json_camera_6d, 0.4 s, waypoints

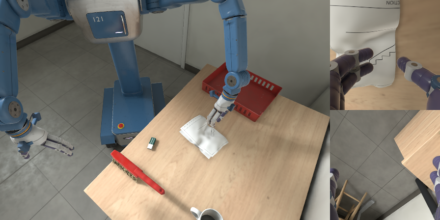R -406 149 650, 2 62 78, 99 -11 6, 126, tips 0 -75 146, 12 74 147, -12 74 147. L 234 53 867, -18 73 66, 77 -32 55, 33, tips 0 26 145, 12 -24 146, -12 -24 147. Camera 799, -2 -61 -80
{"right": {"position": [-0.406, 0.149, 0.650], "rotation": [-0.127, -0.773, 0.621, 0.992, -0.113, 0.063], "gripper": 0.126, "thumb": [0.000, -0.075, 0.146], "index": [0.012, 0.074, 0.147], "middle": [-0.012, 0.074, 0.147]}, "left": {"position": [0.234, 0.053, 0.867], "rotation": [-0.615, -0.609, 0.501, 0.768, -0.320, 0.555], "gripper": 0.033, "thumb": [0.000, 0.026, 0.145], "index": [0.012, -0.024, 0.146], "middle": [-0.012, -0.024, 0.147]}}

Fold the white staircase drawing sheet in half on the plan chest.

{"right": {"position": [-0.406, 0.149, 0.650], "rotation": [-0.127, -0.773, 0.622, 0.992, -0.113, 0.062], "gripper": 0.126, "thumb": [0.000, -0.075, 0.146], "index": [0.012, 0.074, 0.147], "middle": [-0.012, 0.074, 0.147]}, "left": {"position": [0.232, 0.053, 0.863], "rotation": [-0.410, -0.701, 0.583, 0.900, -0.210, 0.382], "gripper": 0.123, "thumb": [0.000, 0.074, 0.146], "index": [0.012, -0.074, 0.147], "middle": [-0.012, -0.073, 0.147]}}
